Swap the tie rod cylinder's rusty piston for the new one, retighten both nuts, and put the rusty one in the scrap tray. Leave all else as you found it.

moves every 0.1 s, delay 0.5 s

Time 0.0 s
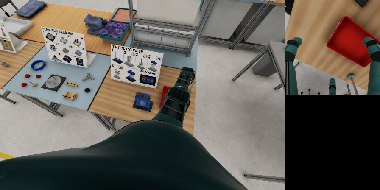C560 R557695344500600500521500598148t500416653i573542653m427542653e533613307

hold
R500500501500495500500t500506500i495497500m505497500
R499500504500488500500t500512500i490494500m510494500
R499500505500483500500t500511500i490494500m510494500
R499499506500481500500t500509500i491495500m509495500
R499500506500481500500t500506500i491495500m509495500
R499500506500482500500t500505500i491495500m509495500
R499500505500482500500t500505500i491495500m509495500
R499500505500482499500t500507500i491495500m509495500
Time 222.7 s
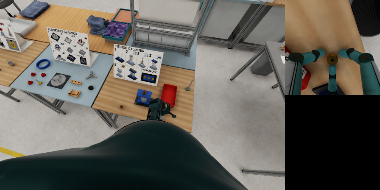C560 R535729334500600500405500469037t500471652i522513652m477513651e506645270

R500474500t500488500i511506500m489506500
R500468500500499500500t500486499i512507499m488507499
R500467501500497500500t500484499i514508499m486508499
R500468501500497500500t500483500i515509500m485509500
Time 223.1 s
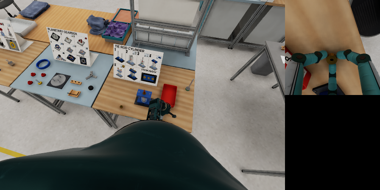C560 R535729334500600500405500469032t500475651i520512651m480512651e506645269

R500468502500497500500t500485500i514508500m486508500
R500468503500497500500
R499469503499496500500
R495469506499491501500
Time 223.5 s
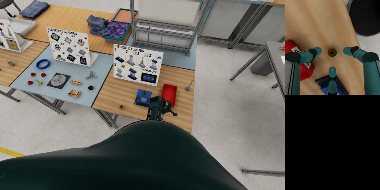C560 R535719335500600500405500469063t500460653i534520653m466520653e505646266

R491468509500487501500
R489468510500485500500
R489468510500484500500
R489467511500483500500
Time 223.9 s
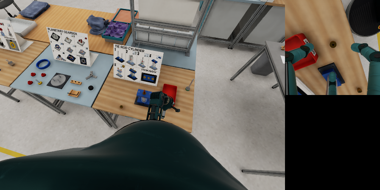C560 R535703335500600501407501464102t500441652i551530653m449529653e505647264

R488470511500484500500
R484480513500485500500
R480492515499485501500
R478497516499485501500
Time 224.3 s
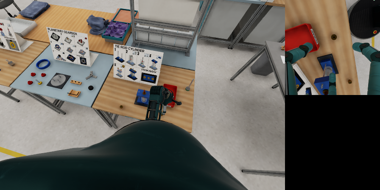C560 R531689339500600500416500446104t500440652i552530653m448530652e505646266

R477498517500486500500
R477498516501486500500
R477497516501486500500
R477497516500486500500
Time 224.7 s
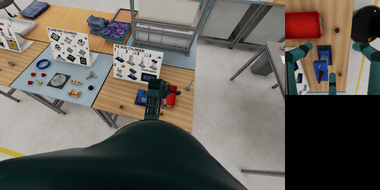C560 R525679344500600500431500428104t500440652i552530653m448530652e504645271

R476498516500486501500
R473501519500484501500
R471506519500484500500
R480515512500490500500
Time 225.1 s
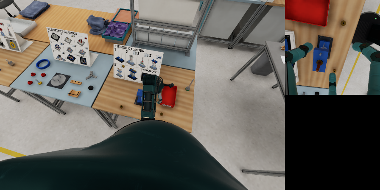C560 R515678351500600500449500414104t500440652i552530653m448530652e502644275

R493524504
R500528500
R501526499501500501500
R501515499
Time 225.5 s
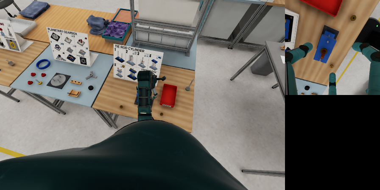C560 R504678359500600499470500405104t500440652i552530653m448530652e499641281

hold
R500501500
hold
Rt500504500i498499500m503499500
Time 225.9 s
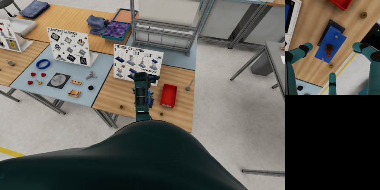C560 R500688361500600499475499403104t500440652i552530653m448530652e499642279

R500504500i497498500m503498500
R500510500t500510500i488493500m512493500
R500512500t500502500i497498500m502499500
R500512500t500505500i492495500m508495500
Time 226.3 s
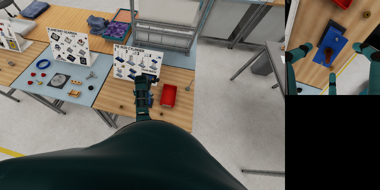C560 R500691361499600500475500403104t500440652i552530653m448530652e499642278

R500512500t500497500i503502500m497502500
R500511500
hold
R500502500
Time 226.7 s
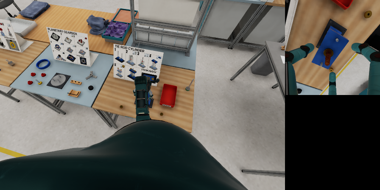C560 R500693361499600500475499403090t500447652i546527653m454526652e499642278

R500500500
hold
Rt500503500i498499500m502499500
Rt500509500i493496500m507496500
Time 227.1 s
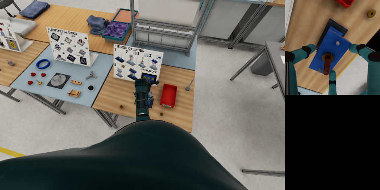C560 R500698361500600499475499403090t500446652i546526653m454526653e499642278

Rt500512500i490494500m510494500
Rt500512500i490494500m510494500
Rt500503500i498499500m502499500
Rt500510498i488493497m512493497
Rt500521494i475486492m524486492
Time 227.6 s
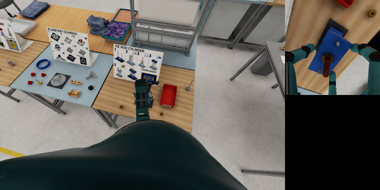C560 R500698361499600500475500403093t500445652i547527653m453527653e499642278

Rt500529491i466480486m533481486
Rt500530491i471483489m529483489
Rt500536489i473484489m527484489
Rt500535490i479486491m522486491
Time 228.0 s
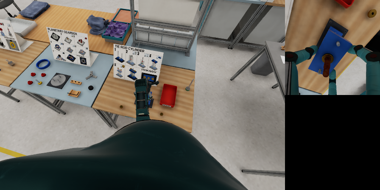C560 R500698361499600500475500403076t500454653i540523653m460523653e499642278

Ri481486492m519486492
Ri481485492m519485492
Ri482485492m519484492
R501500501i482484491m518483491
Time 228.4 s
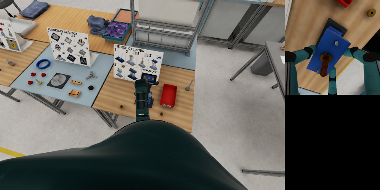C560 R500698361499600500475499403061t500451652i529517650m471517650e499643278

R500500499i482483491m518483491
Ri483482491m517482491
R500499499i484481491m517481491
Ri484481491m516481491
Ri485481491m516480491
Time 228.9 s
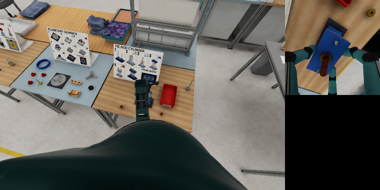C560 R500698361499600499475499403061t500451652i529517650m471517650e499643278

Ri485481491m515480491
R500498500i486480492m515480492
R500497500i487480492m514480491
R500495500i487480492m513479491
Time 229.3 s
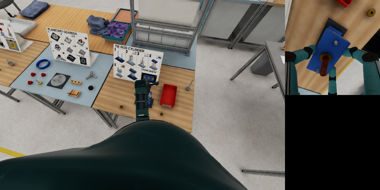C560 R500698360499600500475500403061t500451652i529517650m471517650e499643276

R500494500i488480493m513479492
R500495500i488479492m512479492
R500495500i489479492m512479492
R500492500i489479493m511478493
R500491499t500536489i490479493m510478492
R500491499i491478493m510478492
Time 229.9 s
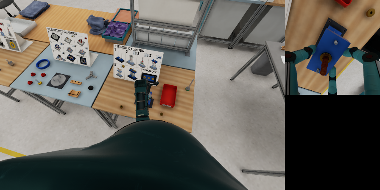C560 R500698360499600499475499403061t500451652i529517650m471517650e499643276

R500491499i491478493m510478493
R500491500i491478493m510478493
R500491500i491478493m510478493
R500491500i491478493m510478493
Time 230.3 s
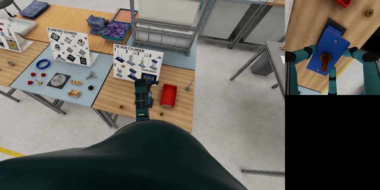C560 R500695360499600500475499403061t500451652i529517650m471517650e499643277

R500491500i491478493m510478493
Ri491478493m510478493
Ri491478493m510478493
Ri491478493m510478493
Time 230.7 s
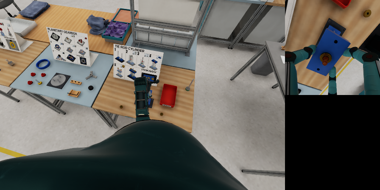C560 R500692360499600500475499403061t500451652i529517650m471517650e499643277

Ri491478493m510478493
R500498500i491478493m510478493
R500493500i491478493m510478493
R500487499i491478493m510478493
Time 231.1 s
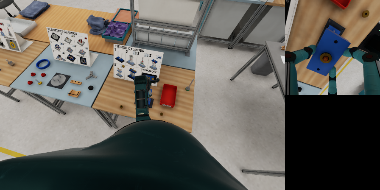C560 R500689360499600500475499403061t500451652i529517650m471517650e499643277

R500485499i491478493m510478493
R500486500i491478493m510478493
R500486500i491478493m510478493
R500485500i491478493m510478493
R500486500i491478493m510478493
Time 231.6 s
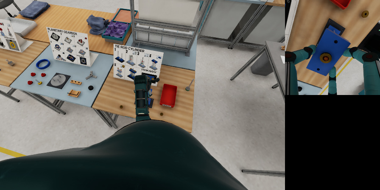C560 R500687360499600500475499403061t500451652i529517650m471517650e499642278

R500487499i491478493m510478493
R500491499i491478493m509478493
Ri491478493m509478493
Ri491478493m509478493
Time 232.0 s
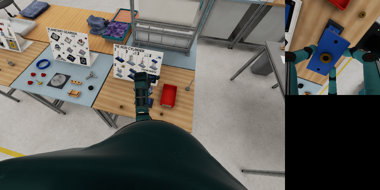C560 R500681360499600500475500403061t500451652i529517650m471517650e499642279

Ri491478493m510478493
R501499500i491478494m510478494
R503498498500501499500i491478494m510478494
R506498497501503500500i491478494m509478494
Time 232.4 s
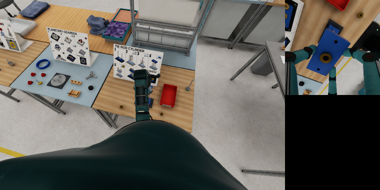C560 R500678360499600500475500403061t500451652i529517650m471517650e499641280

R507498496501503500500i491478493m510478493
R509499495500504500500t500536490i475485488m526485488
R515499492500506500500
R521499489500509500500
R523499488500510500500
R524499488500510499500
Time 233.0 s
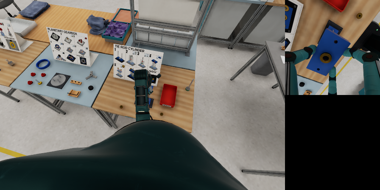C560 R501677359500600500473500404061t500451652i529517650m471517650e499642279

R528502485500511499500
R532505483500512500500
R533507482500512500500
R534506482500512500500
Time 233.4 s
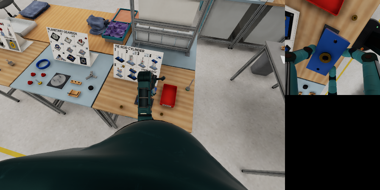C560 R509677355499600500463500407059t500450653i527516650m473516650e502643276

R534506482500512499500
R533506482500512499500
R533506481500512500500
R533507481500512500500
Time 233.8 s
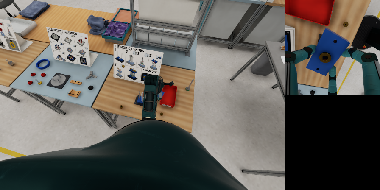C560 R522679349499600500448500415058t500450653i527515650m473515650e505645271

R533507482500512499500
R533507483500511499500
R531512484500511499500
R528518487500510499500
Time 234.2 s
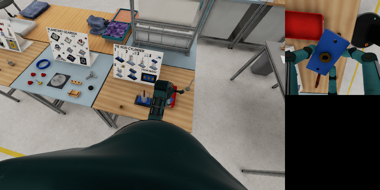C560 R534682342500600500435500424058t500450653i527515650m473515650e507646268

R526521489500509500500
R526521490500509500500
R527521490500509499500
R525521490500508499500
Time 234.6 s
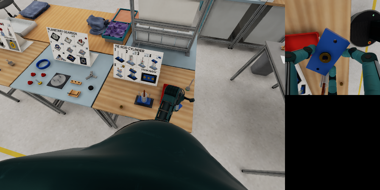C560 R551686334499600500421500439058t500450653i527515650m473515650e510646264

R516522493500506499500
R506523497
R501524499501501499500
R500524499501501499500
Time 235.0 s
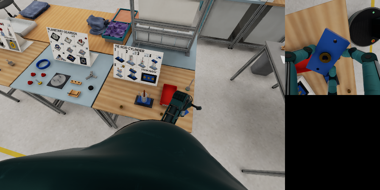C560 R562696329499600500413499451058t500449653i527515650m473515650e513646264

R500524498500501499500
R501524499500501499500
R502525499500501500500
R502523499500501500500
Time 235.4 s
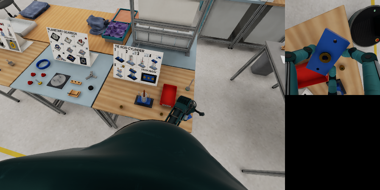C560 R568706326499600500410499457058t500449653i527515650m473515650e514646265

R501513499
hold
R499498500
hold
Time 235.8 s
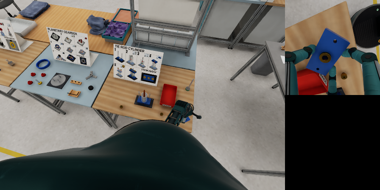C560 R569718326500600500409500459058t500449653i527515650m473515650e516645266

hold
hold
R500503500
R500506500
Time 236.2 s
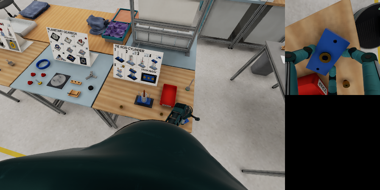C560 R569723326500600500409499459058t500449653i527515650m474515650e517645267

R500507500
R501506501
R500505500
R500503500
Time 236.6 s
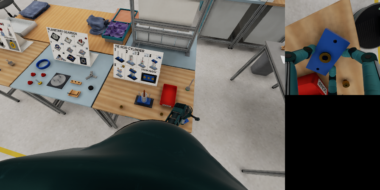C560 R569723326500600500409500459058t500449653i527515650m474515650e517644267

R500502500
R500502500
R499503499
R499504499
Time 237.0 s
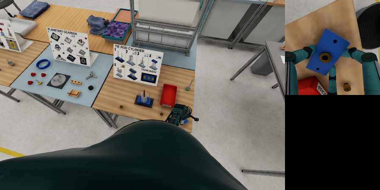C560 R569726326500600500409499459058t500449653i527515650m474515650e518644269

hold
hold
Rt500529494i483490492m517490492
R499501500t500510499i494496498m506496498
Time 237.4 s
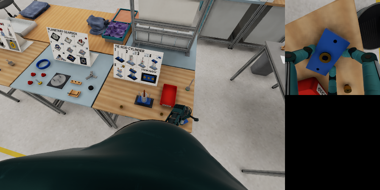C560 R570727326500600500409500459058t500449653i527515650m474515650e518644269

Rt500499500i501500500m499500500
R500501499t500499500i501501500m499501500
Rt500499500i502501500m498501500
Rt500499500i502501500m498501500
Rt500496500i507504501m493504501
R500500500t500489500i520512502m480512502
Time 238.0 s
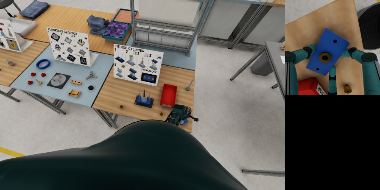C560 R569727326500600500409501459059t500448653i527515650m473515650e518644269

Rt500485500i524514502m476514502
R500494501t500491500i517510501m482510501
R500488500t500499500m492505500
R500485500t500504500
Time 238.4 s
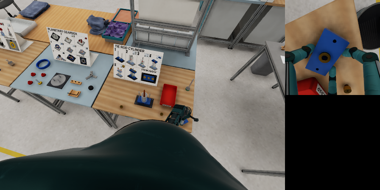C560 R569727326500600500409500459065t500445653i529517650m471517650e518644269

R500484500t500505500
R501484501t500505500
R501486500
R500491500
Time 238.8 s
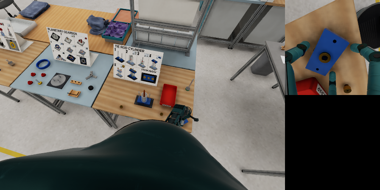C560 R569726326500600500409500459107t500432653i551529653m449530653e517644268

hold
hold
hold
R498486502t500504500i496497500m504498500
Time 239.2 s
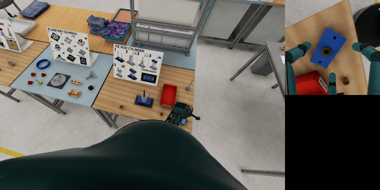C560 R570719326500600500409500459105t500438653i552530652m448530653e516645267

R495472504500499500500t500510500i491495500m509495500
R493467505t500511500i490494500m510494500
R492467505500498500500t500509500i490494500m510494500
R492467505t500505500i490494500m510494500
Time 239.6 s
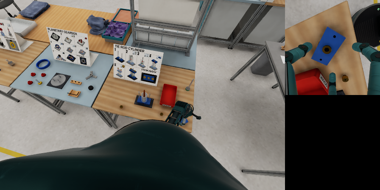C560 R570717326500600500409500459104t500439653i552530652m448530653e516645266

R491468506500498501500t500508500i490494500m510494500
R481472512500497501500t500512500i490494500m511494500
R470476517499497500500t500512500i490494500m511494500
R464479519499496500500t500513500i489494500m511494500
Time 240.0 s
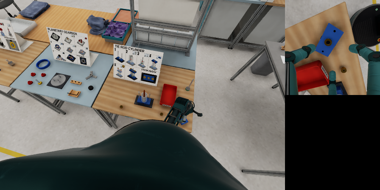C560 R567704328500600500409500458082t500450653i542524652m458524653e514646265

R462480520500496500500t500512500i496497500m505497500
R462480520500496501500t500506500i495497500m504497500
R463481520500496501500t500502499i498499499m502499499
R463481520500496501500t500505498i492495497m509495497
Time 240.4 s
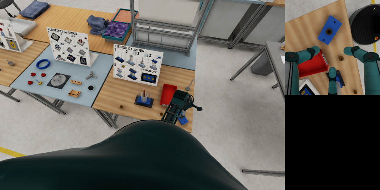C560 R560693332500600500411500455060t500460653i532518653m468518653e513646266

R464481520500496500500t500501500i499500500m501500500
R464487521500496500500t500505498i495497498m505497498
R464495520500497501500t500499501i503501502m497502502
R464498520500497501500i502501501m498501501
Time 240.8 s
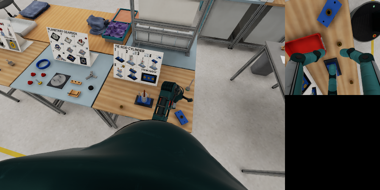C560 R542683341500600500414500449039t500471653i524514652m476514653e509645271

R464498521500497500500m497502501
R464498520500497500500
R464498520500497501500
R464498520500497501500
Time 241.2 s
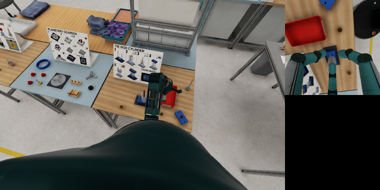C560 R526678350500600500417500444031t500475651i520511651m480511651e504642278

R466500519500498500500
R479507512500499500500
R493514504
R500511499
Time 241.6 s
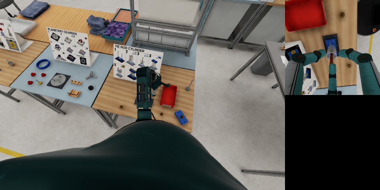C560 R510677359500600500420500440036t500473653i522513652m477513652e499639285

hold
hold
hold
R500507501t500503500i498499500m502499500
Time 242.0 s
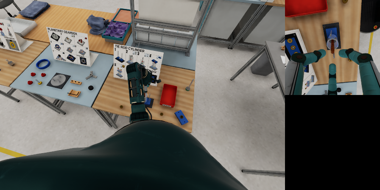C560 R501679364500600499421500439036t500473653i522513652m477513652e495636289

R500514501t500506500i496498500m504498500
R500516500
R500516500t500502500i499499500m501499500
R500515500t500507498i492495497m508495497
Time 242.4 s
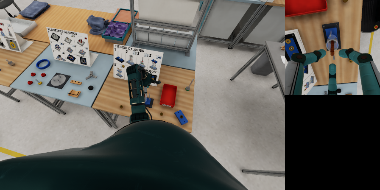C560 R501681364500600500421500439036t500473653i522513652m477513652e495637289

R500514500t500501500i498499500m502499500
R500509499t500505498i495497498m505497498
R500503500t500498501i502501502m498501502
Ri502501501
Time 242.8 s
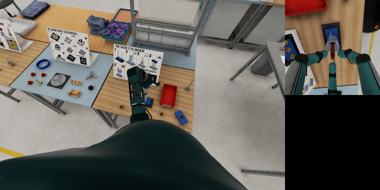C560 R501687364500600500421500439028t500479653i519511652m480511652e495637288

hold
Rt500502500i498499500m502499500
Rt500505500i496498500m505497500
Rt500505500
